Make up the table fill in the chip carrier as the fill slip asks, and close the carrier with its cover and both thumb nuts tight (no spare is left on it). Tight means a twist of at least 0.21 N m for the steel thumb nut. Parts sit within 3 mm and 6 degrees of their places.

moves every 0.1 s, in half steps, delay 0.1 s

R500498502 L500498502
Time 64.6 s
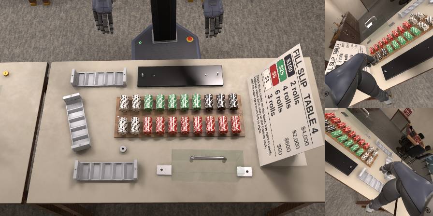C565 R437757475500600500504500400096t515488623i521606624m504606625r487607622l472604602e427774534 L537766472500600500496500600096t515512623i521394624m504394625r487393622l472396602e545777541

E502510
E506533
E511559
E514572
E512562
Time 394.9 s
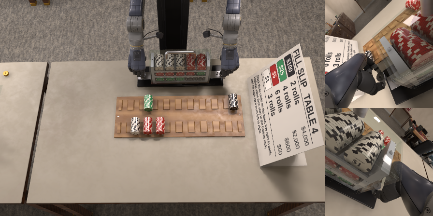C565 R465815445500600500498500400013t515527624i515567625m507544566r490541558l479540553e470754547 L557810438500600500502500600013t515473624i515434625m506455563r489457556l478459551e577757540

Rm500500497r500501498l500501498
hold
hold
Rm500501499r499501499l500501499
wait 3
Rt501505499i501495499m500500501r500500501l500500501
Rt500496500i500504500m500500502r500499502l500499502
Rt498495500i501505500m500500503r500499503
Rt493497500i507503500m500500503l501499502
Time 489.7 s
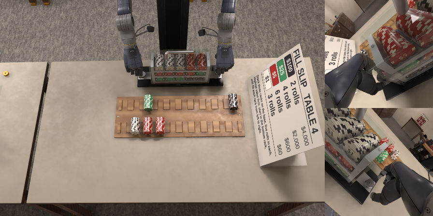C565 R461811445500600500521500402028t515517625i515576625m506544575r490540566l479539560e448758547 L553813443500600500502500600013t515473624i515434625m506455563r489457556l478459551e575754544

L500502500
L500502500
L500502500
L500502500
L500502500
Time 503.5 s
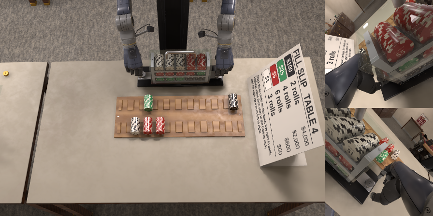C565 R461811445500600500521500402028t515517625i515576625m506544575r490540566l479539560e448758547 L553815443500600500502500600009t505470624i526437626m506456569r490458562l478460556e574754544

Lt496497499i503503499
Lt495501500i504500500
Lt495502500i503498499
Lt500505500i499496500
Lt508508500i492493500
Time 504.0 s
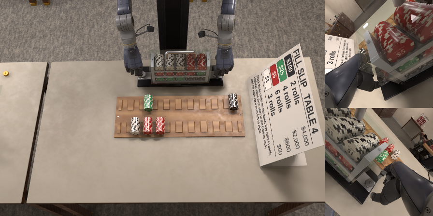C565 R461811445500600500521500402028t515517625i515576625m506544575r490540566l479539560e448758547 L553816443500600500502500600007t497469624i533438625m506456569r490458562l478460556e574754544

Lt516508500i485492500
Lt517506500i484494500
Lt512500499i490500499
Lt506494499i497507499
Lt502488498i501513498
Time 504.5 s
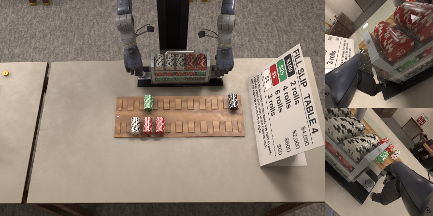C565 R461811445500600500521500402028t515517625i515576625m506544575r490540566l479539560e448758547 L553816443500600500502500600018t517476624i515430625m506456569r490458562l478460556e574754544

Lt498489498i502513498
hold
Lt497489498i503511497
Lt496489498i504512497
Lt495488498i505512497
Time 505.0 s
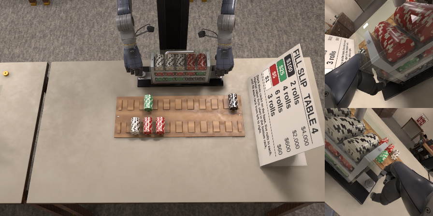C565 R461811445500600500521500402028t515517625i515576625m506544575r490540566l479539560e448758547 L553815443500600500502500600014t515473624i516433625m507456569r490458562l478460556e574754544

Lt494487498i505513497
Lt495486498i505514497
Lt497485498i504514497
Lt499485498i501514496
Lt496496500i503504500
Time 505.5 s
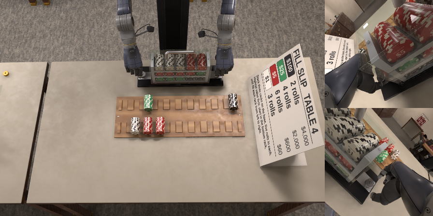C565 R461811445500600500521500402028t515517625i515576625m506544575r490540566l479539560e448758547 L553815443500600500502500600007t503469624i528438626m506456569r490458562l478460556e574754544

Lt496499500i503501500
Lt495502500i504499500
L500502500t498503500i501498499
Lt505507500i495494500
Lt513509500i487492500
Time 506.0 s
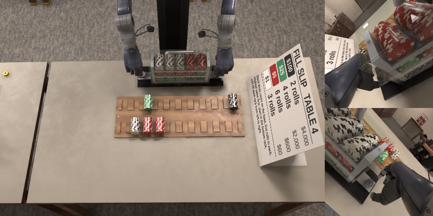C565 R461811445500600500521500402028t515517625i515576625m506544575r490540566l479539560e448758547 L553816443500600500502500600008t498469624i532438625m506456569r490458562l478460556e574754544

Lt517508500i483493500
Lt514503499i488498499
Lt508496499i494504499
Lt503490498i500510498
Lt501487498i501513498
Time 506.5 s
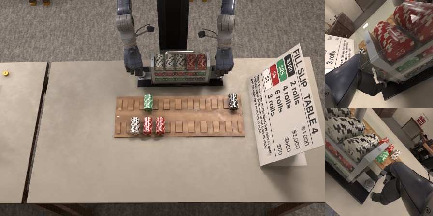C565 R461811445500600500521500402028t515517625i515576625m506544575r490540566l479539560e448758547 L553816443500600500502500600016t517475624i515432625m507456569r490458562l478460556e574754544

Lt498489498
Lt497490498i502512498
Lt496489498i504512497
Lt495488498i505512497
Lt494487498i506513497
Lt495486498i506513497
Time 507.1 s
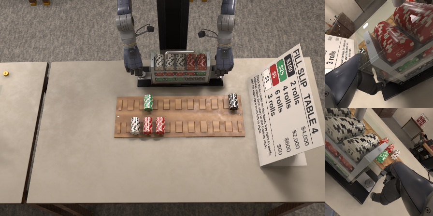C565 R461811445500600500521500402028t515517625i515576625m506544575r490540566l479539560e448758547 L553816443500600500502500600013t512473624i519434626m506456569r490458562l478460556e574754544

Lt496485498i504514497
Lt498485498i502514497
Lt500486498i499514496
Lt496498499i503503499
Lt495501500i504499500
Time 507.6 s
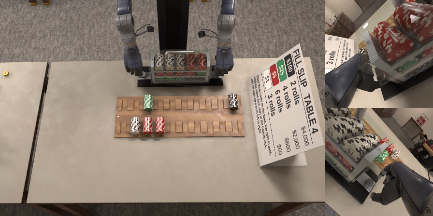C565 R461811445500600500521500402028t515517625i515576625m506544575r490540566l479539560e448758547 L553816443500600500502500600004t501467624i530439625m506456569r490458562l478460556e574754544

Lt496503500i503498500
Lt502506500i498495500
Lt510508500i490492500
Lt517508500i484492500
Lt516506500i485495500
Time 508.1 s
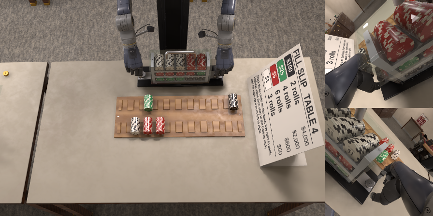C565 R461811445500600500521500402028t515517625i515576625m506544575r490540566l479539560e448758547 L553816443500600500502500600014t504473624i526433625m506456569r490458562l478460556e574754544

Lt510499499i491502499
Lt504492499i498509499
Lt501487498i501513498
Lt498489498i502512498
Li502512497
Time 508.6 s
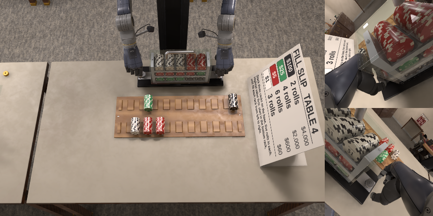C565 R461811445500600500521500402028t515517625i515576625m506544575r490540566l479539560e448758547 L553816443500600500502500600014t516473624i515433625m507456569r490458562l478460556e574754544

Lt497489498i503512497
Lt496489498i505512497
Lt495488498i506513497
Lt495487498i506513497
Lt495485498i504514497
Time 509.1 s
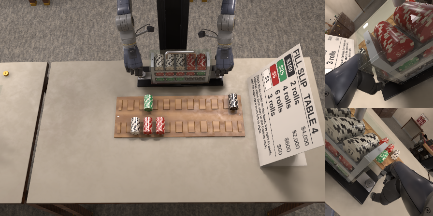C565 R461811445500600500521500402028t515517625i515576625m506544575r490540566l479539560e448758547 L553816443500600500502500600012t509472624i523435626m506456569r490458562l478460556e574754544

Lt497485498i502514496
Lt499486498i500514496
Lt496497500i503504500
Lt496500500i504501500
Lt495502500i504499500
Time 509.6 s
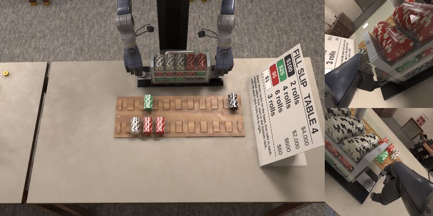C565 R461811445500600500521500402028t515517625i515576625m506544575r490540566l479539560e448758547 L553816443500600500502500600005t500467624i531439626m506456569r490458562l478460556e574754544

Lt499504500i500497499
Lt507508500i494493500
Lt515509500i486492500
Lt518507500i484494500
Lt513502499i489499499
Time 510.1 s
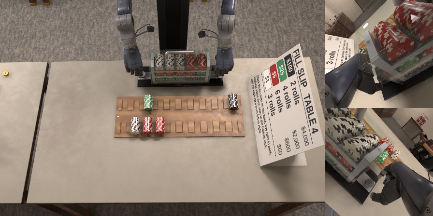C565 R461811445500600500521500402028t515517625i515576625m506544575r490540566l479539560e448758547 L553816443500600500502500600018t511476624i520430625m506456569r490458562l478460556e574754544

Lt506495499i495506499
Lt502489498i500511498
Lt500487498i501513498
Lt498489498
Lt497490498i503511498
Lt496489498i504512497
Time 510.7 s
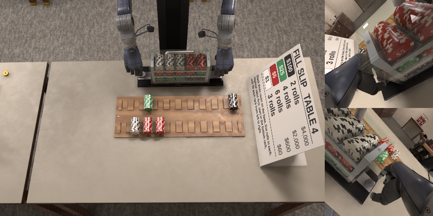C565 R461811445500600500521500402028t515517625i515576625m506544575r490540566l479539560e448758547 L553816443500600500503500600014t516473624i515433625m507456569r490458562l478460556e574754544

Lt495488498i505512497
Lt494487498i505513497
Lt494486498i505514497
Lt496485498i504515497
Lt498485498i502515497
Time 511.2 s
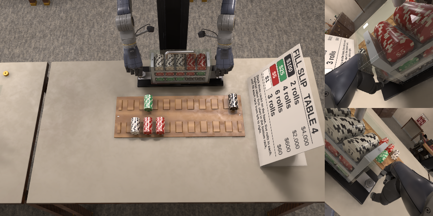C565 R461811445500600500521500402028t515517625i515576625m506544575r490540566l479539560e448758547 L553816443500600500502500600010t506471625i525435626m506456569r490458562l478460556e574754544

Lt501486498i500514496
Lt496499500i503502499
Lt495502500i504499499
Lt497504500i502497500
Lt504507500i497494500
